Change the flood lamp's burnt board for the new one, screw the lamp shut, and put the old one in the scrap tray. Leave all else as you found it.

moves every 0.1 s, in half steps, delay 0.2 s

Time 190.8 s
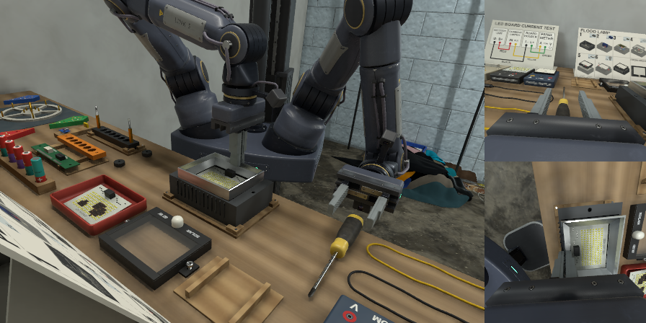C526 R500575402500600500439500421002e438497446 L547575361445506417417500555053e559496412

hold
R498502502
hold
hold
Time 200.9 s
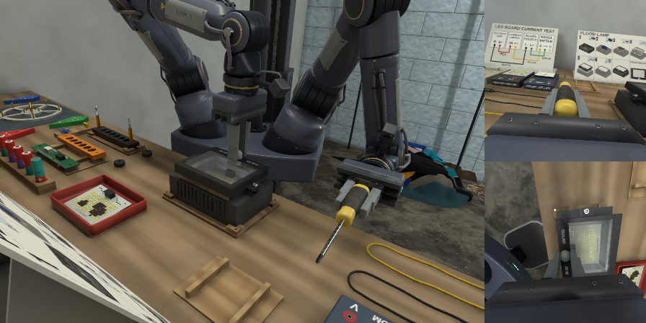C526 R500570400499600499439498421019e440495447 L547571361445505417417500555029e559493415

R498506502
R498504502
hold
hold
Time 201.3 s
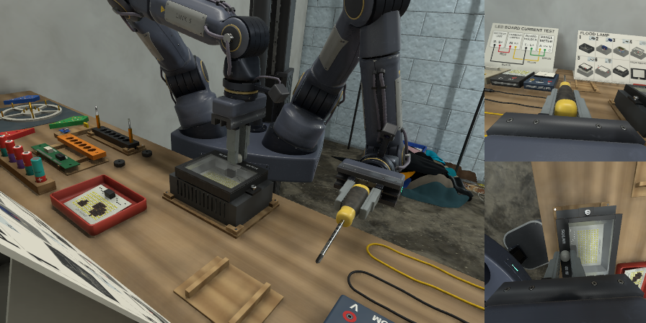C526 R500572401499600499439498421019e440496447 L547571361445505417417500555029e559493415

R500500502500500500515
R500500502500500500514
hold
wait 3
R498488502 L495496503502498502500
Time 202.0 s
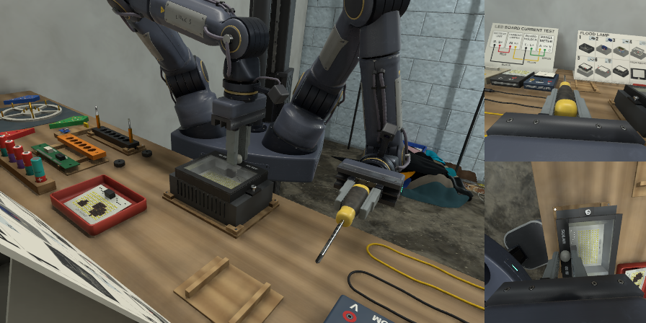C526 R500572401499600499439499421033e440496446 L546571361445505417417500555029e559493415

R498470502 L485496505511496506500
R498448502 L469492509521492514500
R497430503e501488512 L456490514531490520500
R489424505 L443488519540486526500
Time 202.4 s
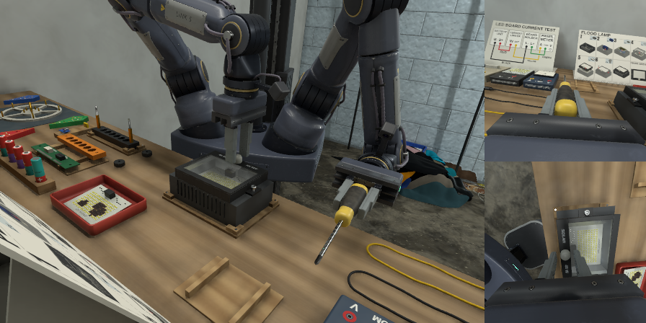C526 R500568400499600499439499421033e440494448 L545571361446509416416494553029e558489418

R477428509500502500500 L431488521550484530500
R455452518500506500504 L425486522552482532500
R424474527500514500500 L425482521554482533500
R397490533500518500500 L426470516554482533500
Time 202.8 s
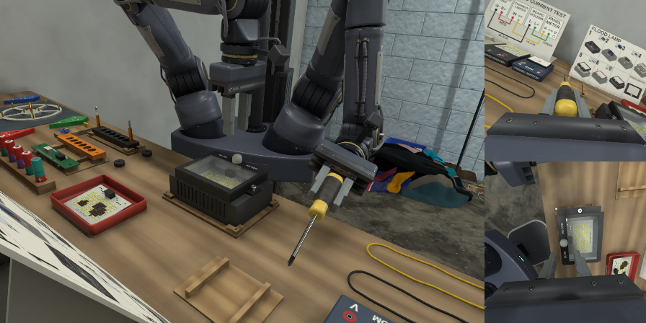C526 R497553401499600499438499421033e437490454 L532569364452525416415462537029e558478435

R389496536500518500500e432480572 L431454505552482534500
R387498537502518500500 L435436494550482534500
R387500537502518500500 L441418482548480533500
R387500537500518500500 L446410477546480533500
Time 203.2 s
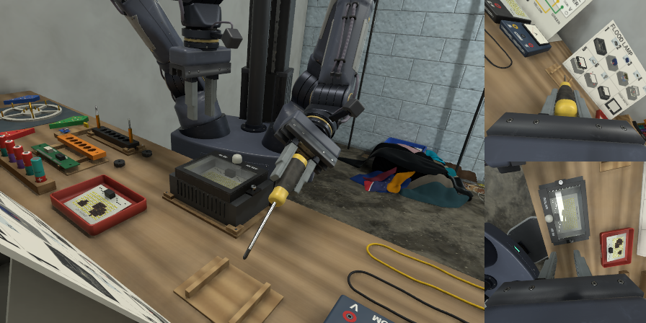C526 R475551408499600499429499430037e423485469 L516561365455545423426433504029e566471452

R387498535500518500500 L455412479546478533500
R384498533500520500500 L467422491547478520500
R385498535500520500500 L478440511551480497500
R389498536500518500505 L493456526553482478500
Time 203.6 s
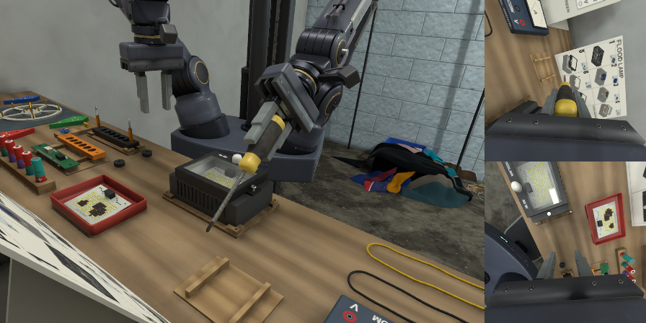C526 R451551415500600499420499440037e417481487 L506543360454559434446422468029e572472456

R403500533502516500500 L509472539555482470500
R422500525502514500500e495498534 L517482550556482467500
R443498519500510502500e494500522 L518484555556482467500e451504462
R468498513500504502497 L516484554552484468500
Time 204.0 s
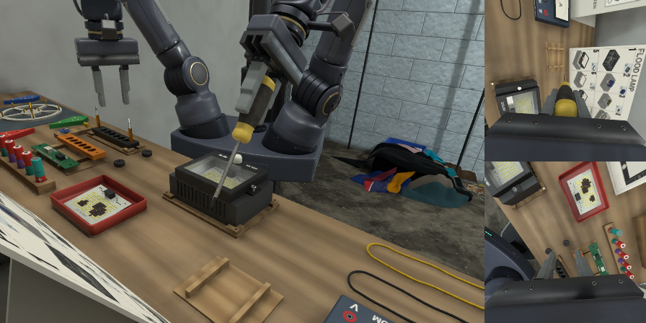C526 R429551421500600500413500451037e416479498 L505535366472586458444449434029e565471453

R487498507 L517484550551486470500
L512492538540490477500
L509510525525494484500
L507524515514496491500
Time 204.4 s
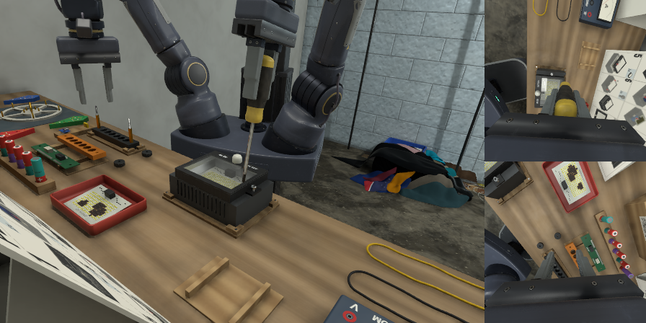C526 R423551423500600500412500453042e416479500 L507531376494599491446489416029e555473446

L506532507
L503526503
L502512502500500500500
hold
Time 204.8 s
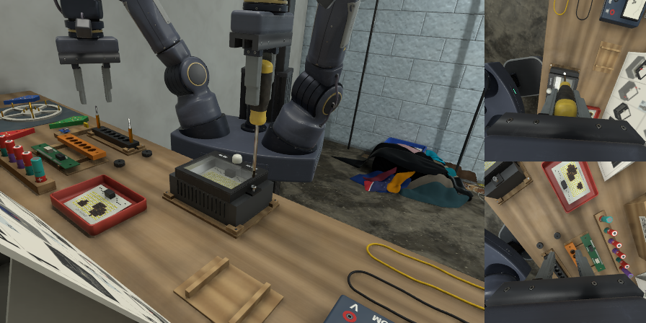C526 R423551423500600500412500453039e416479500 L508536379500600500448500415029e553473444

hold
hold
L500500502
hold
R504500501
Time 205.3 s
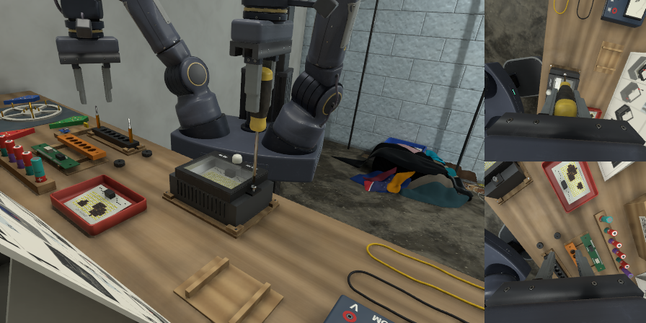C526 R423551423500600500412500453039e416479500 L508537379500600500448500415029e553473444

hold
hold
hold
L502502500
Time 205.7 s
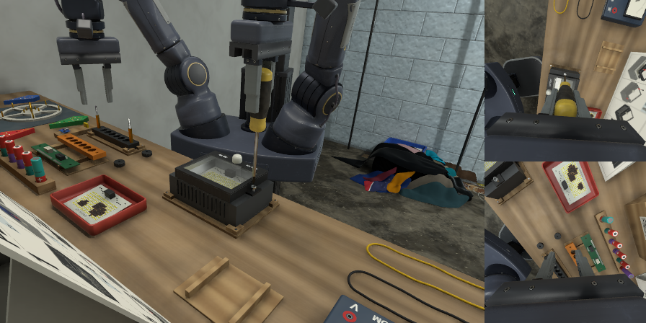C526 R423551423500600500412500453039e416479500 L508537379500600500448500415029e553473444

L504506499
L504510499
L502510502500508500500
L500508502500546500500
L500508502500588498500
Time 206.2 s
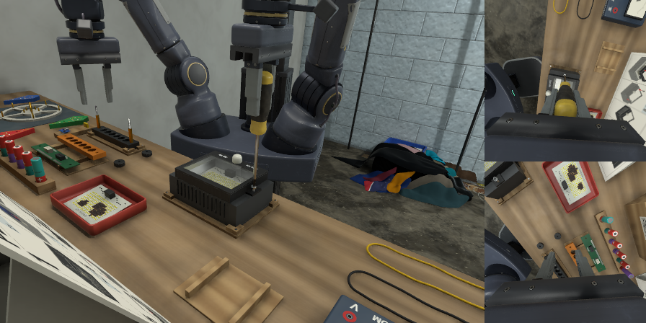C526 R423551423500600500412500453039e416479500 L508539378500600500447500415029e553474443

L500508502500608500500
L501506504500614500500
L503506503500616500500
L503506503500616500500
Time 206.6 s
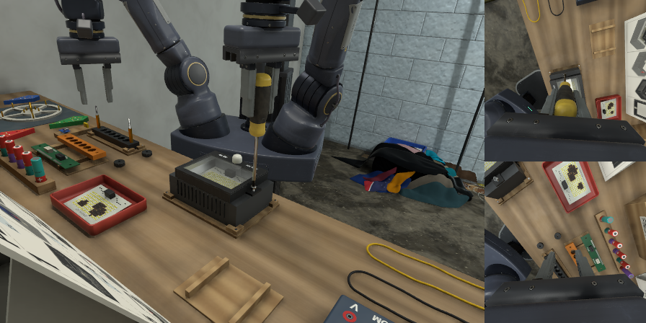C526 R423551423500600500412500453039e416479500 L508539379500600500408500462029e555474441

L503506503500614500500
L503506503500614500500
L503506503500614500500
L505506503500614500500
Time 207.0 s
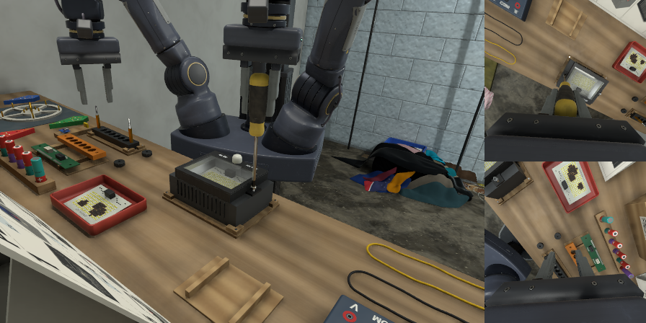C526 R423551423500600500412500453039e416479500 L508539379500600500410500544029e558475440

L505506503500616500500
L504506501500614500500
L502506502500614500500
L502506502500616500500
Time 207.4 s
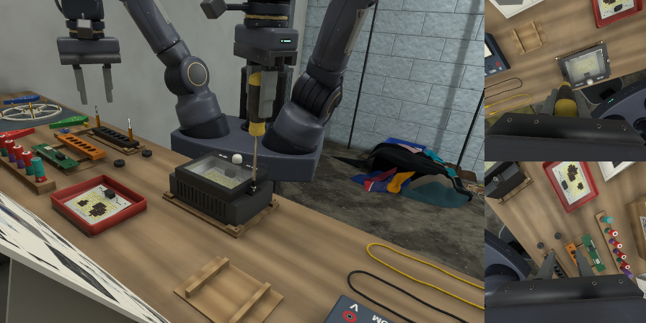C526 R423551423500600500412500453039e416479500 L508539380500600499472501596029e561476438

L502506502500614500500
L502506502500616500500
L502506502500616500500
L502506500500616500500
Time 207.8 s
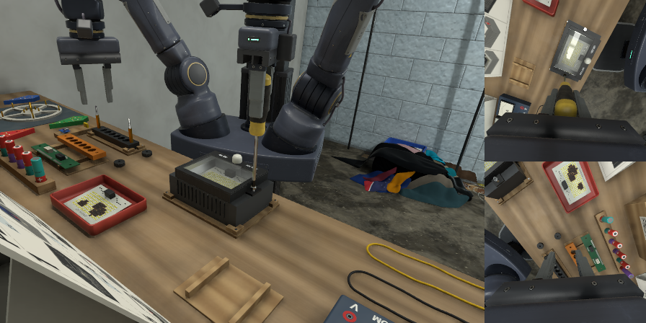C526 R423551423500600500412500453039e416479500 L508539380499600500552501585029e563477436

L502506500500616500500
L502506500500614500500
L502506500500614500500
L502506500500612500500
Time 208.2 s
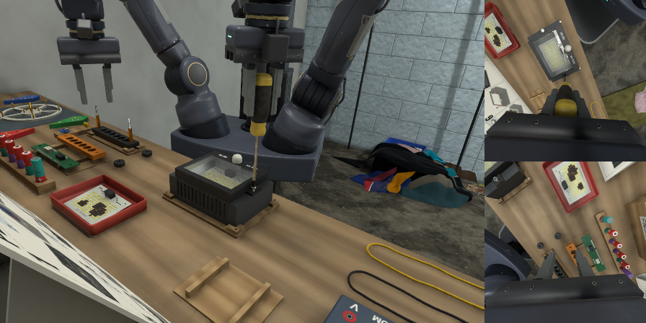C526 R423551423500600500412500453039e416479500 L509539380499600500598501518029e565479434

L502506500500596500500
L502506500500576500500
L502508502500556498500e517522474
L502508502500538498500e529538457
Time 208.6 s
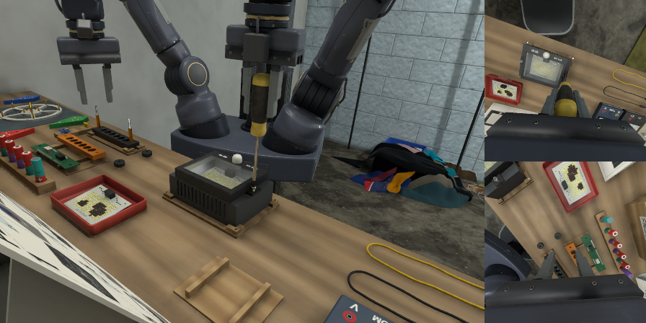C526 R423551423500600500412500453039e416479500 L509539379499600500584501446029e567481431

L504506501502518500500e525532464
L504506499502506502500
hold
L502506502500500498500
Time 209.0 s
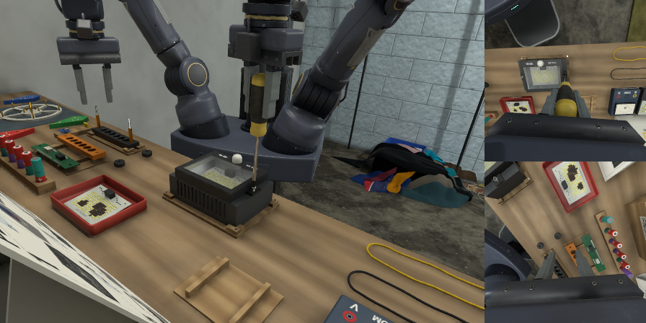C526 R423551423500600500412500453039e416479500 L509539379499600500570501429029e572486426

hold
L502504502
L502496502
L500488502500492498500
L503486503500454498500
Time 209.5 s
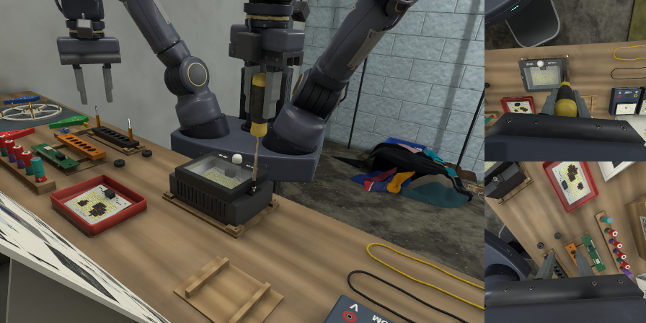C526 R423551423500600500412500453039e416479500 L509539379499600501570501428029e571486426

R500498502 L501492504500412500500
L501496504498388500500
L501498504498386500500
L503498503500386500500
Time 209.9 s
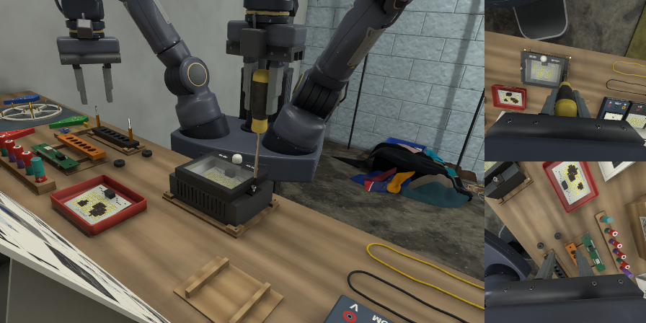C526 R423551423500600500412500453039e416479500 L509538379500600501593500464029e570484428

L501498504500386500500
L501498504500384500500
L501498504500386500500
L500498502500386500500
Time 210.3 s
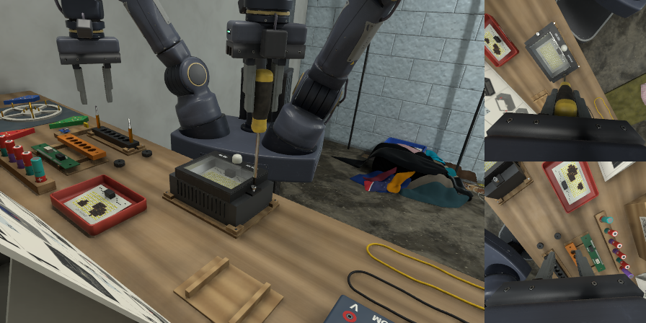C526 R423551423500600500412500453039e416479500 L509538380500600500589500546029e567481432

L498498502500386500500e493494506
L498498502500388500500
L500498502500386500500
L500498502500386500500
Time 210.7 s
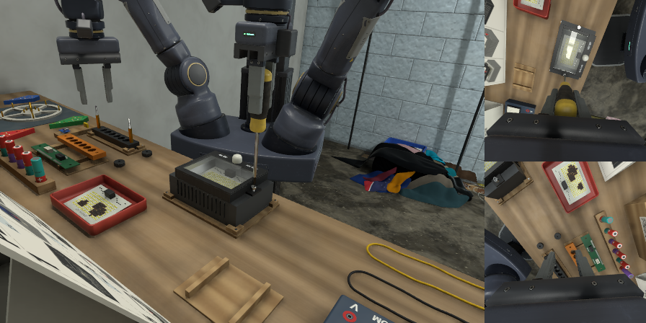C526 R423551423500600500412500453039e416479500 L508538380500600500524500597029e565479434

L498498502500388500500
L498498502500388500500
L500498500500386500500
L500498500500384500500
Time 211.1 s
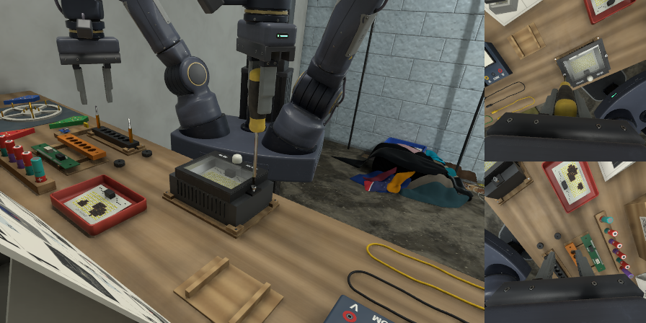C526 R423551423500600500412500453039e416479500 L508537380500600500445500583029e563478436

L500498500500384500500
L500498500500386500500
L500498500500388500500
L500500500500388500500
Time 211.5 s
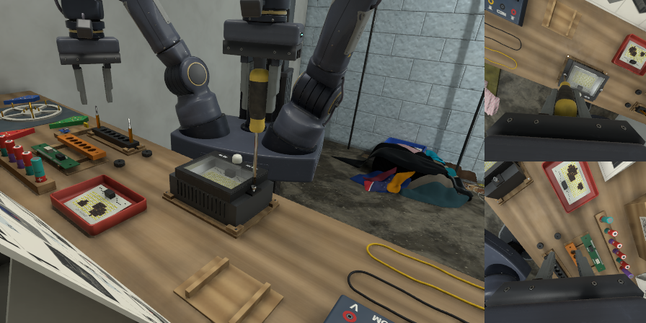C526 R423551423500600500412500453039e416479500 L508537379500600500401500512029e560476438

L502500500498384500500
L504498501498386500500
L504498501500388500500
L502498502500386500500
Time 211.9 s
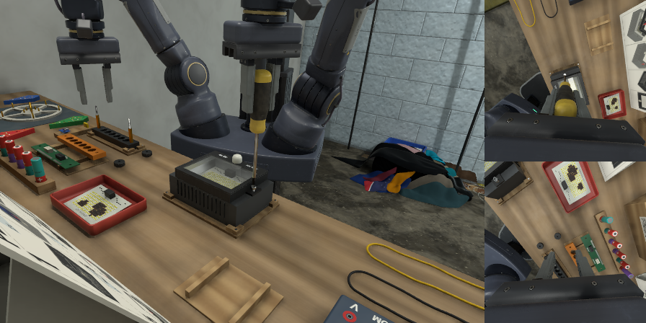C526 R423551423500600500412500453039e416479500 L508538378500600500425500434029e558475440

L500498502500386500500
L502498502500386500500e493500504
L504498501500388500500
L504498501500388500500
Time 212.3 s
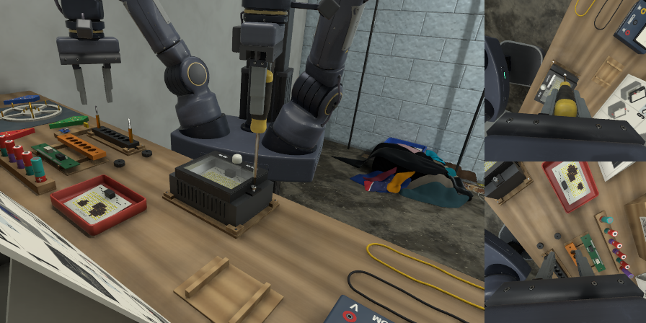C526 R423551423500600500412500453039e416479500 L509538379500600501499501400029e555474441

L503498503500390500500
L501502504500418500500e471492519
L500504502500454498500e455490526
L500508502498480498500
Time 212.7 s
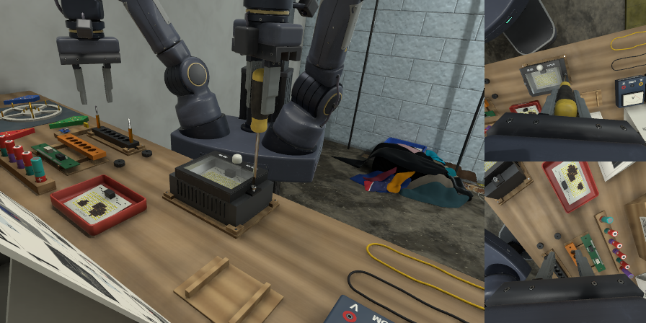C526 R423551423500600500412500453039e416479500 L509538379500600501570501429029e552473444

L502512502498502500500e485500507
L504512501500546500500e499502496
L500508500500592500500
L500508500502612500500
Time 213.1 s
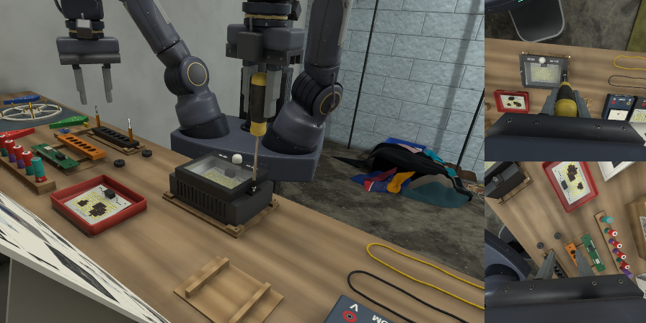C526 R423551423500600500412500453039e416479500 L509539379499600500575500434029e548473446

L500508500500618500500
L500508502500622500500
L500508502500622500500
L500508502500620500500
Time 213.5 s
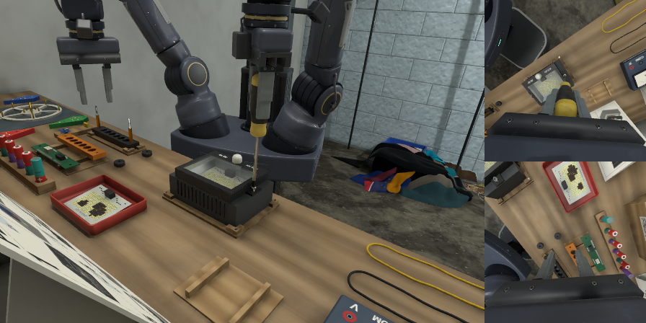C526 R423551423500600500412500453039e416479499 L509539379500600500505500400029e551473444

L500508502500620500500
L500508502500622500500
L502508502500620500500
L503508503500620500500
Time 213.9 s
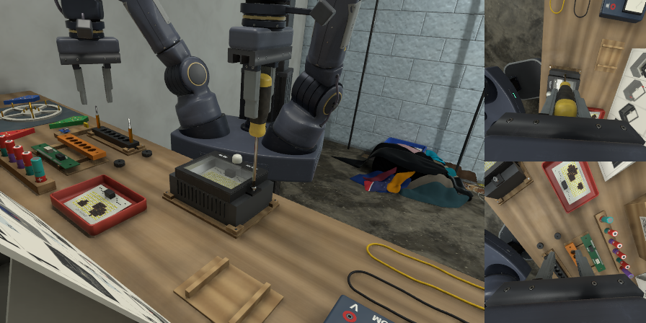C526 R423551423500600500412500453039e416479499 L508539379501600500427500432029e554474442

L503508503500618500500
L503508503500620500500
L503508503502620500500
L503508503500618500500
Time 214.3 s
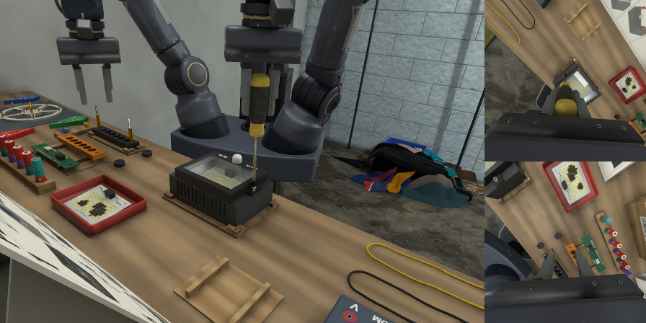C526 R423551423500600500412500453039e416479499 L508539379501600499401501512029e557475440

L503508503500620500500
L505508503502620500500
L504508501502622500500
L504508501502622500500
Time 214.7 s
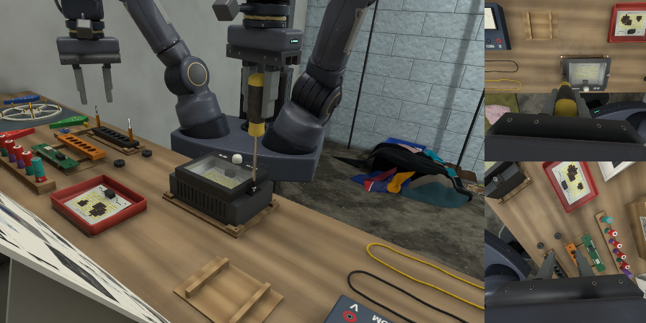C526 R423551423500600500412500453039e416479499 L508539380500600499444501583029e560476438

L505508503500618500500
L505508503500620500500
L504508501500618500500
L504508499502620498500
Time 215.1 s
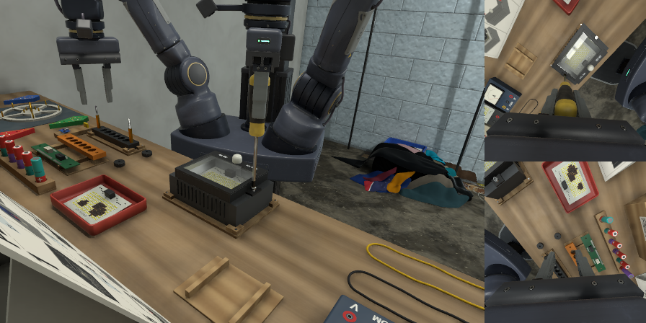C526 R423551423500600500412500453039e416479500 L508539380499600499527501596029e563477437

L504508499502618498500
L504508499500620500500
L504508501500620500500
L502508500500620500500
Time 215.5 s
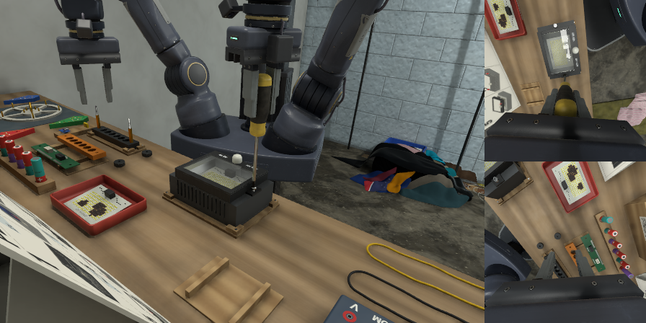C526 R423551423500600500412500453039e416479500 L509539380500600500591500542029e565479434

L502508500500616498500
L502508500500600500500
L502508500500578500500
L502508500502558500500e513518477
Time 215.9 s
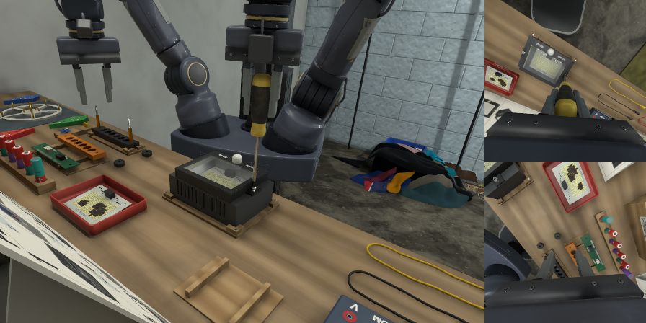C526 R423551423500600500412500453039e416479500 L509539379500600500592500460029e567481432

L502510502502538500500e526534460
L502508502500520500500e525530466
hold
hold
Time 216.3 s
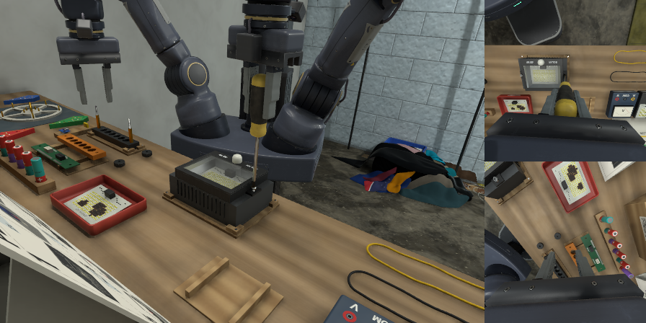C526 R423551423500600500412500453039e416479500 L509539379500600500571500430029e571485426

hold
L502498502
L502490502502494500500
L503486503500454500500
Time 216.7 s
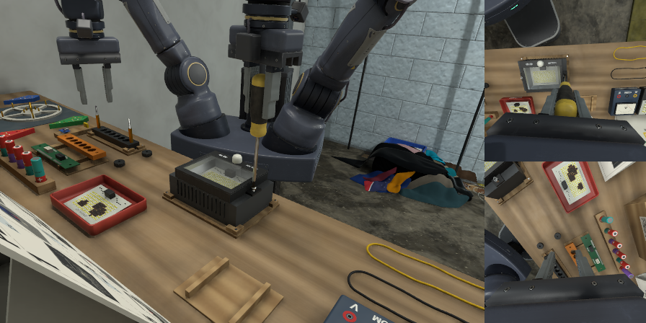C526 R423551423500600500412500453039e416479500 L509539379500600500570500429029e571485426

L503490503500410500500
L503496503498390500500
L503498503500386500500
L501498504500388500500
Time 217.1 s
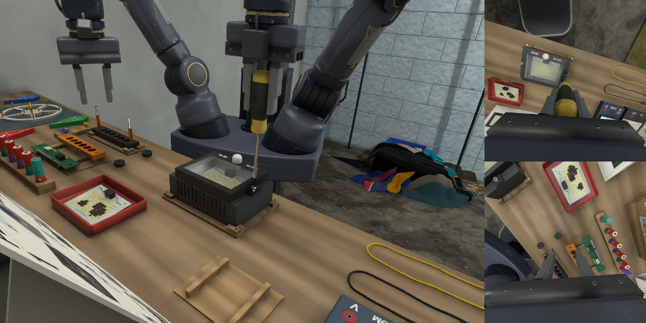C526 R423551423500600500412500453039e416479500 L509538379500600500597500475029e570483429

L501498504500384500500
L501498504500386500500
L501498504500384500500
L498498502500386500500
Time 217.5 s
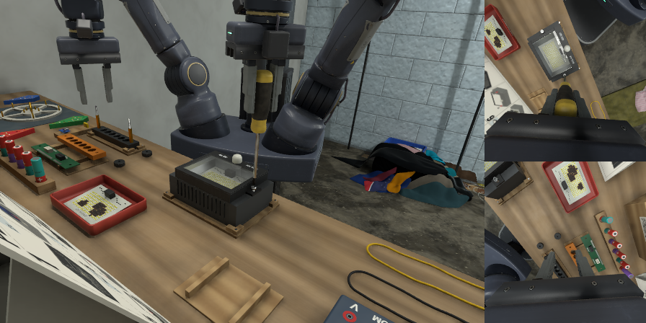C526 R423551423500600500412500453039e416479500 L509538380500600500583500555029e568481432

L498498502500388500500
L498498502500384500500
L501498504500386500500
L500498502500384500500
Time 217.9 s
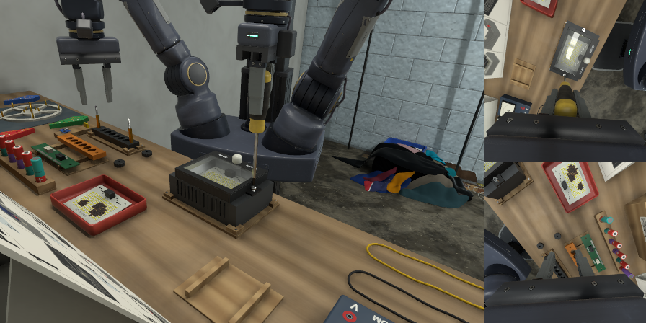C526 R423551423500600500412500453039e416479500 L508538380500600500515500599029e565479434

L498498500500386500500
L498498500500386500500e490498502
L498500502500388500500
L502500500500386500500
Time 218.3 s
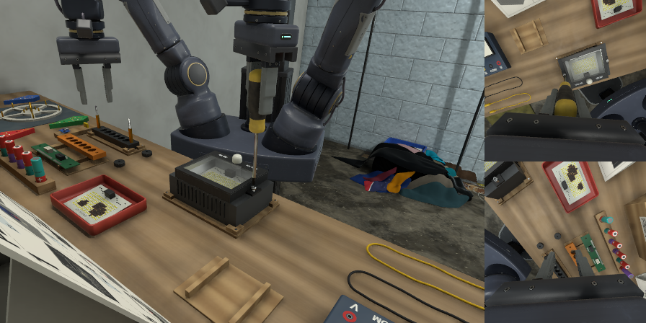C526 R423551423500600500412500453039e416479500 L508538380500600500435500576029e563477436

L500498500500384500500
L500498500500384500500
L500498500500386500500
L502498500500386500500
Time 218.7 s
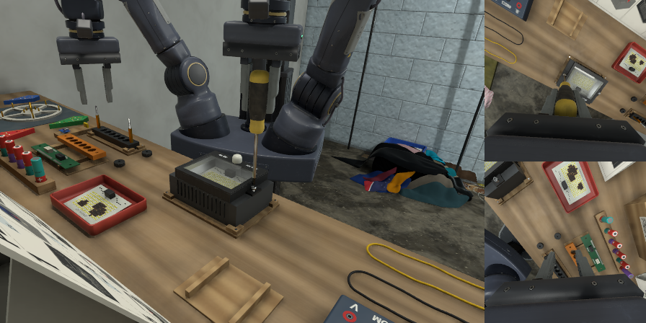C526 R423551423500600500412500453039e416479500 L508538379501600500400501503029e560476438

L502498500500386500500
L502498500500386500500
L502498502498384500500
L502498502498384500500
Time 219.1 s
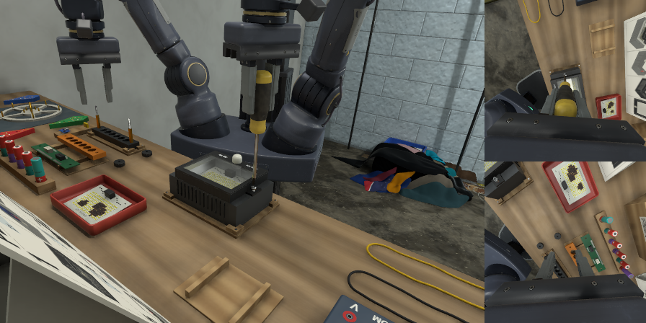C526 R423551423500600500412500453039e416479500 L508538379501600501431501427029e557475439

L502498502500386500500
L504500501500386500500
L504500501500386500500
L503498503500386500500
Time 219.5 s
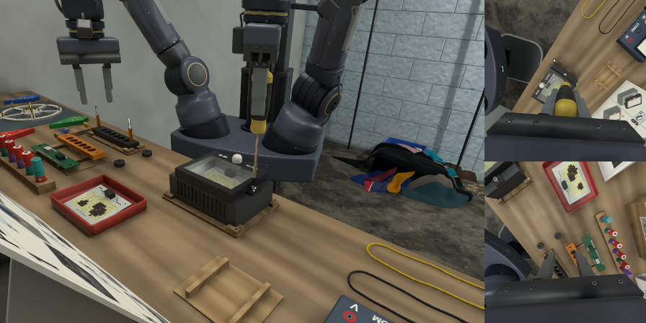C526 R423551423500600500412500453039e416479500 L509538379500600501509501400029e555474442

L503498503500392500500
L502500502500420500500e477494515
L500504502500454500500e460494523
L500510502498480500500
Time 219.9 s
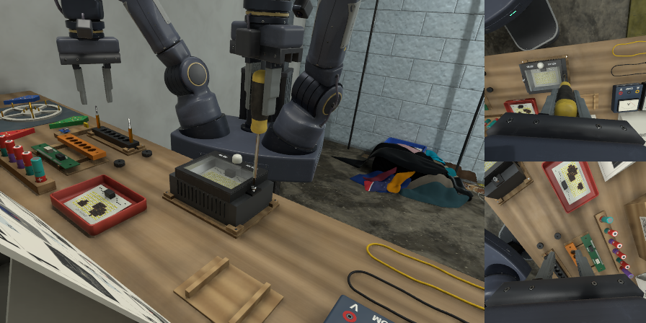C526 R423551423500600500412500453039e416479500 L509538379500600501574501432029e552473444

L500514502498502498500
L502510502500548500500
L500512500502592500500
L500510500502614500500
